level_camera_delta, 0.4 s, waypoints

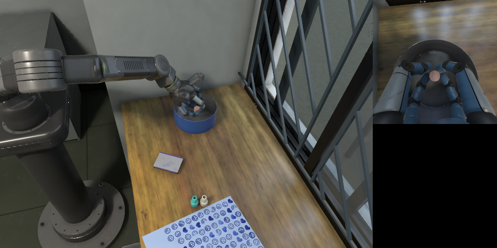R 49 728 778, 60 80 8, -46 42 -78, 24, tips 0 -18 145, 15 0 143, 3 21 146, -22 -4 146. Camera 1540, 0 73 69, 100 0 0

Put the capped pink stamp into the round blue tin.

R499518500500500500485t500500500i500500500m497495498r506503498
